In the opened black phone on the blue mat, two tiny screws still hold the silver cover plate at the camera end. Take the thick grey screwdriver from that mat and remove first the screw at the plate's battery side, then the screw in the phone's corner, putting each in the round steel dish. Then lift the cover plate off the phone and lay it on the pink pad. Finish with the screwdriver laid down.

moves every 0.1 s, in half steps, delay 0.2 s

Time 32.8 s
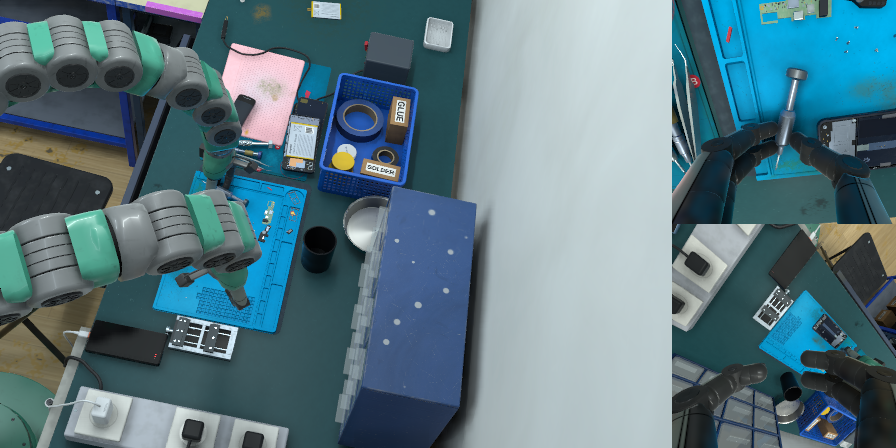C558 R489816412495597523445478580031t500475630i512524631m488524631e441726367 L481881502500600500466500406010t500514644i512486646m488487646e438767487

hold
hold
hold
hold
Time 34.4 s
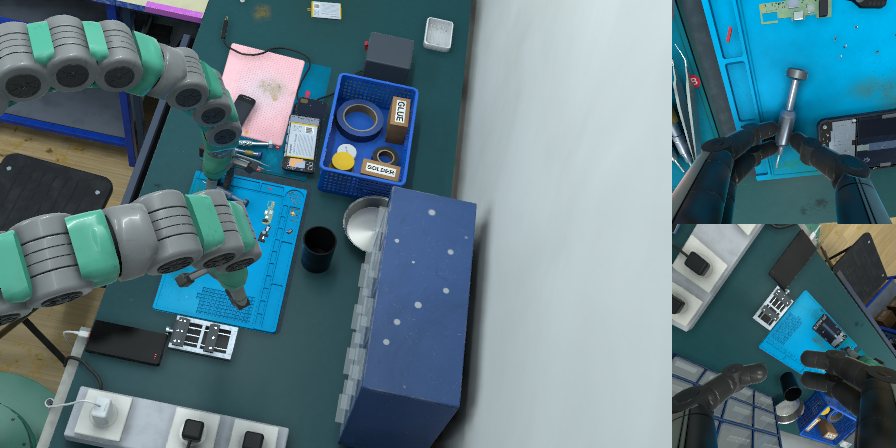C558 R489816412495597523445478580031t500475630i512524631m488524631e441726367 L481881502500600500466500406010t500514644i512486646m488487646e438767487

hold
hold
hold
hold
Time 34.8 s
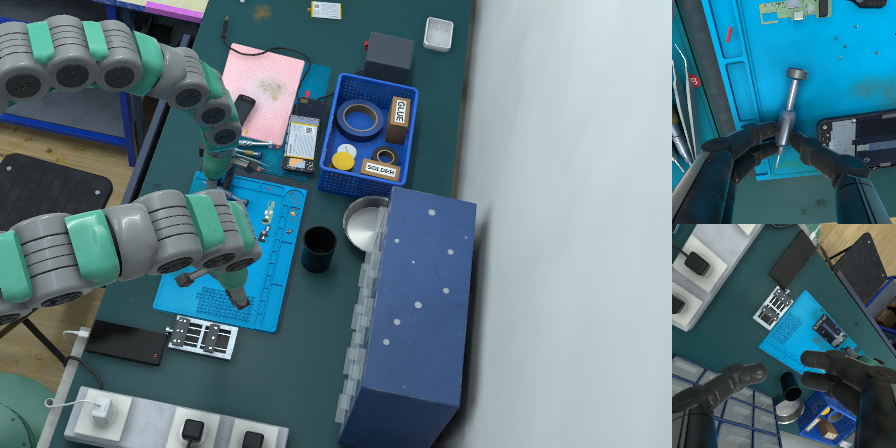C558 R489816412495597523445478580031t500475630i512524631m488524631e441726367 L481881502500600500466500406010t500514644i512486646m488487646e438767487

hold
hold
hold
hold
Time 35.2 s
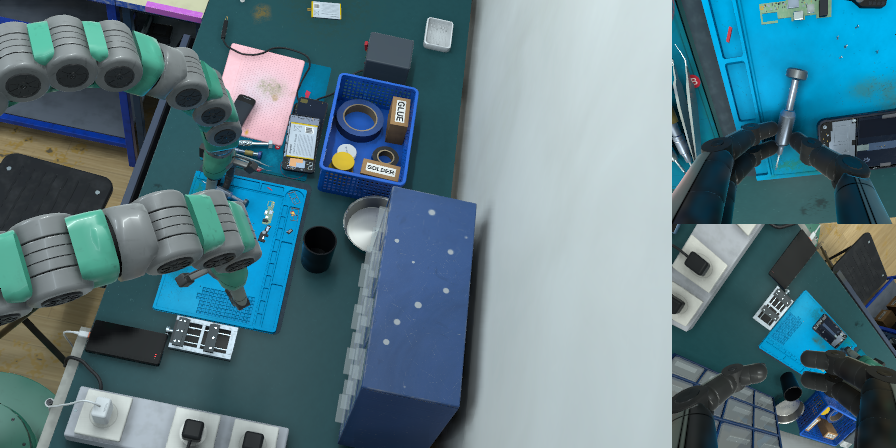C558 R489816412495597523445478580031t500475630i512524631m488524631e441726367 L481881502500600500466500406010t500514644i512486646m488487646e438767487

hold
Lt500496499i500506498
hold
hold
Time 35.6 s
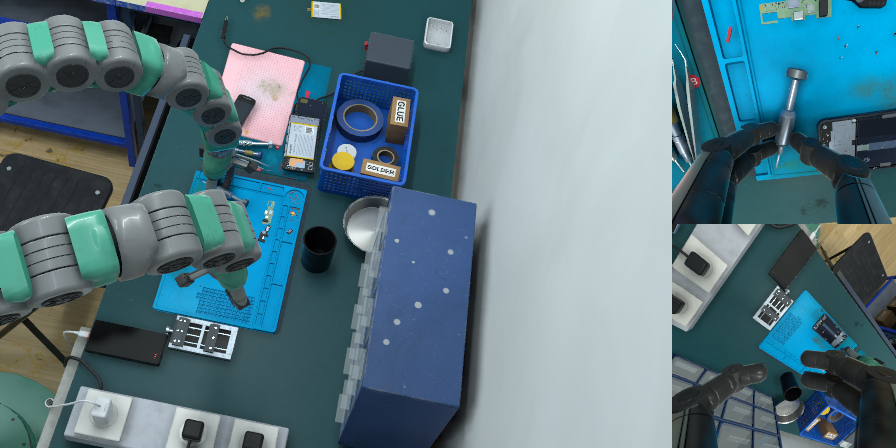C558 R489816412495597523445478580031t500475630i512524631m488524631e441726367 L481881502500600500466500406010t500514644i512486646m488487646e438767487

hold
hold
hold
hold
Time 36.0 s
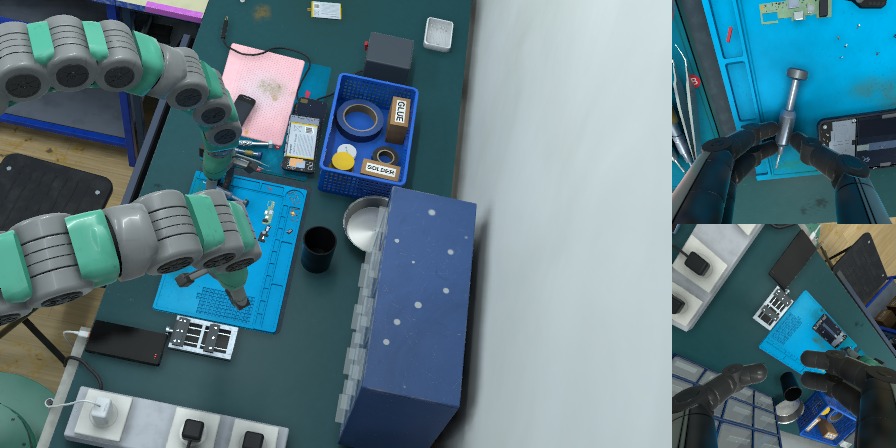C558 R489816412495597523445478580031t500475630i512524631m488524631e441726367 L481881502500600500466500406011t500514645i512486646m488487646e438767488

hold
hold
hold
hold
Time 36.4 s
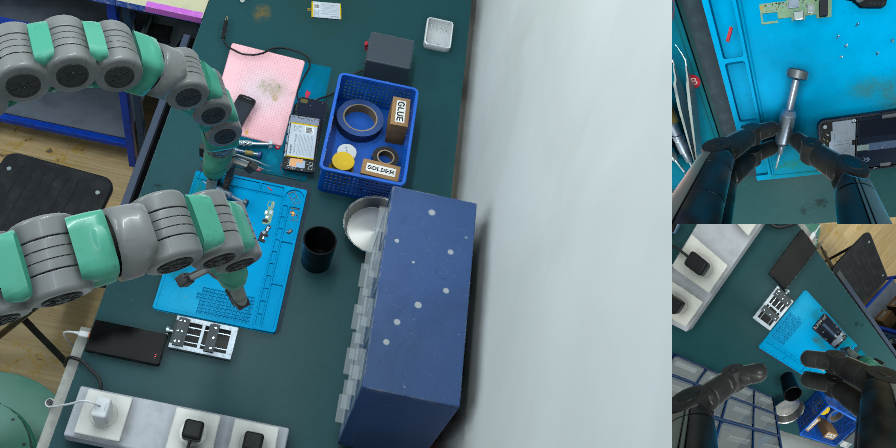C558 R489816412495597523445478580031t500475630i512524631m488524631e441726367 L481881502500600500466500406011t500514645i512486646m488487646e438767488

hold
hold
hold
hold
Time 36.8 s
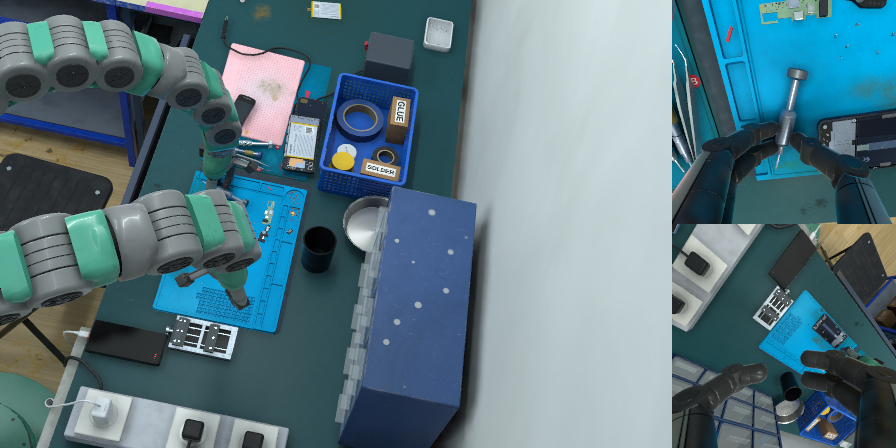C558 R489816412495597523445478580031t500475630i512524631m488524631e441726367 L481881502500600500466500406011t500514645i512486646m488487646e438767488

hold
hold
hold
hold
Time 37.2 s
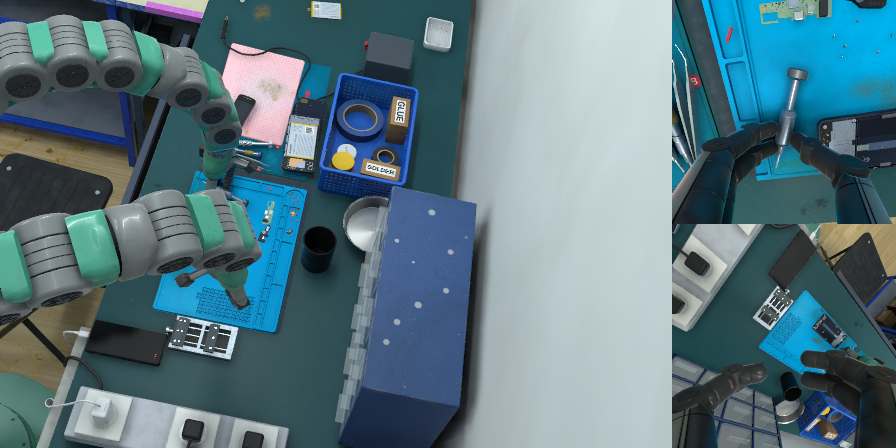C558 R489816412495597523445478580031t500475630i512524631m488524631e441726367 L481881502500600500466500406011t500514645i512486646m488487646e438767488

hold
hold
hold
hold
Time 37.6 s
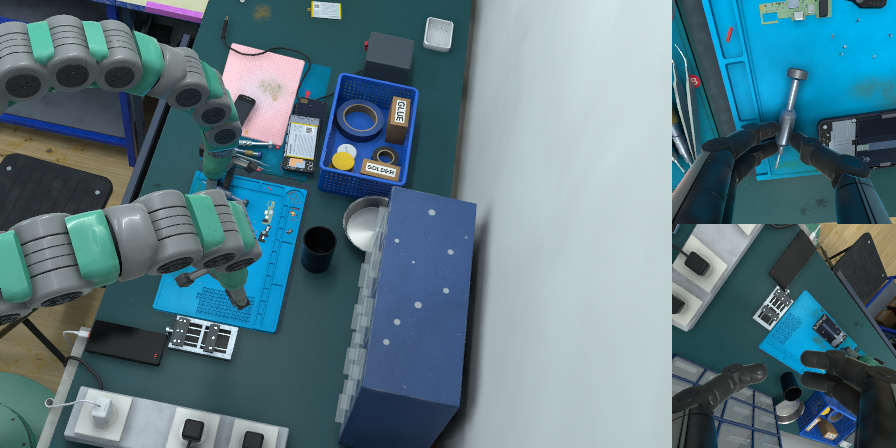C558 R489816412495597523445478580031t500475630i512524631m488524631e441726367 L481881502500600500466500406011t500514645i512486646m488487646e438767488

hold
hold
hold
hold
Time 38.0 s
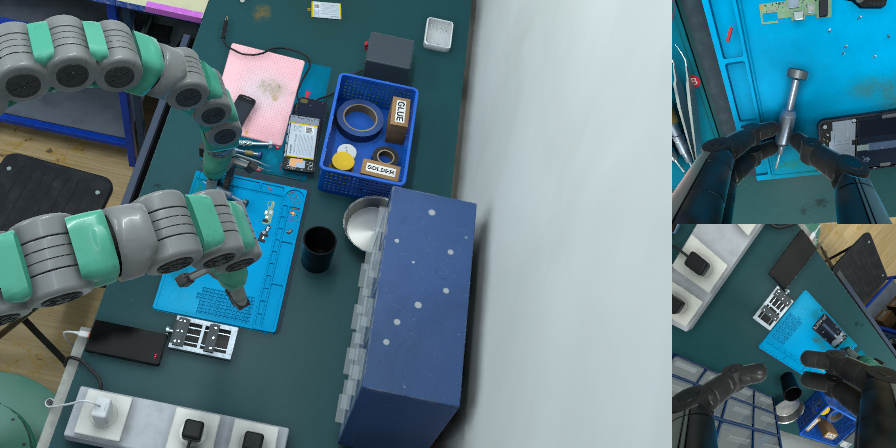C558 R489816412495597523445478580031t500475630i512524631m488524631e441726367 L481881502500600500466500406011t500514645i512486646m488487646e438767488

hold
hold
hold
hold
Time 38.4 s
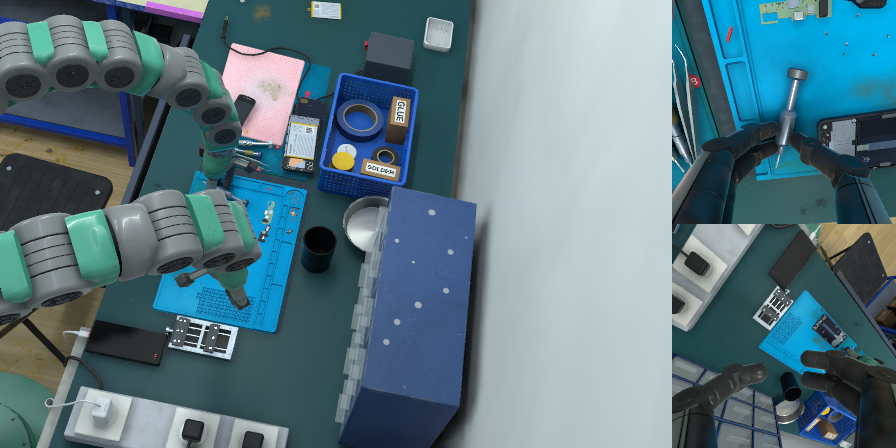C558 R489816412495597523445478580031t500475630i512524631m488524631e441726367 L481881502500600500466500406011t500514645i512486646m488487646e438767488

hold
hold
hold
hold
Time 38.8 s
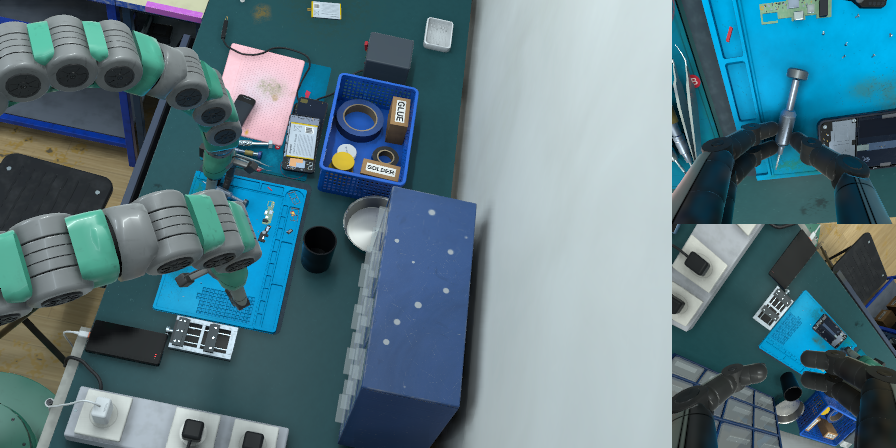C558 R489816412495597523445478580031t500475630i512524631m488524631e441726367 L481881502500600500466500406011t500514645i512486646m488487646e438767488

hold
hold
hold
hold
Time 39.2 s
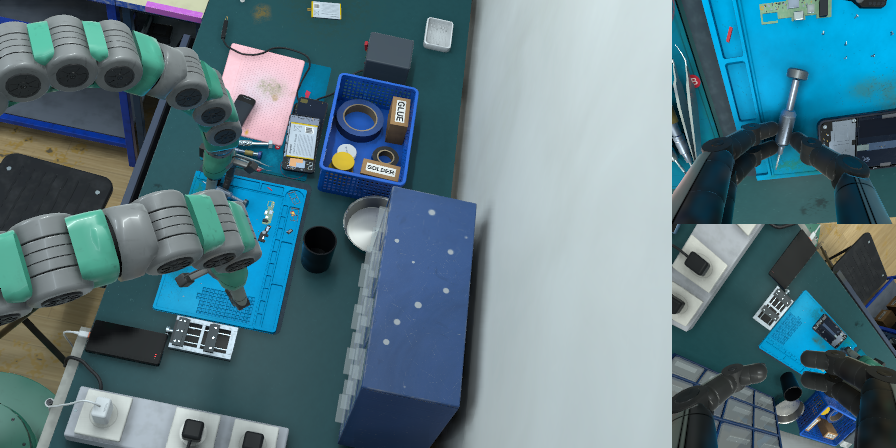C558 R489816412495597523445478580031t500475630i512524631m488524631e441726367 L481881502500600500466500406011t500514645i512486646m488487646e438767488

hold
hold
hold
hold
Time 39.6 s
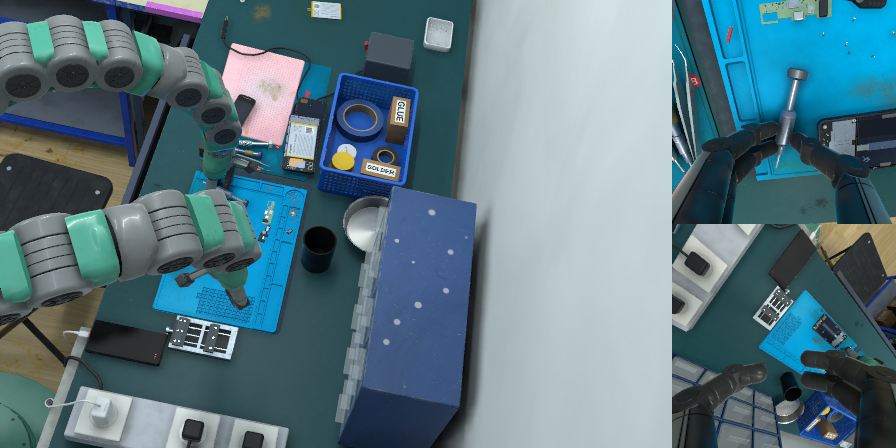C558 R489816412495597523445478580031t500475630i512524631m488524631e441726367 L481881502500600500466500406011t500514645i512486646m488487646e438767488

hold
hold
hold
hold
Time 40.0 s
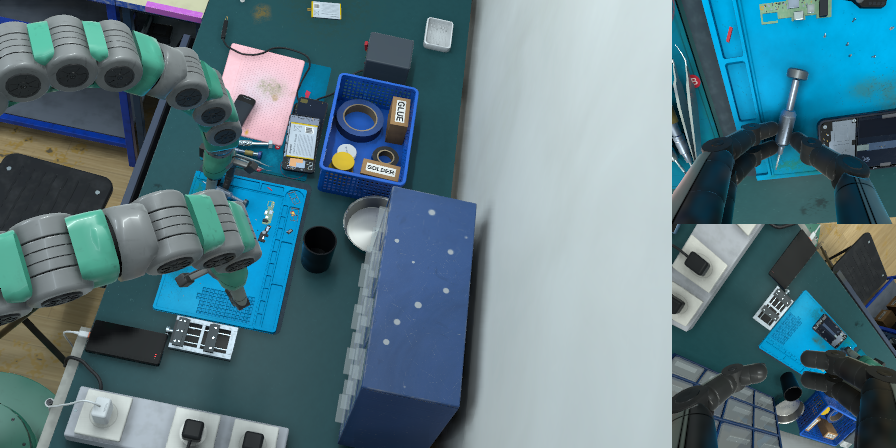C558 R489816412495597523445478580031t500475630i512524631m488524631e441726367 L481881502500600500466500406011t500514645i512486646m488487646e438767488

hold
hold
hold
hold
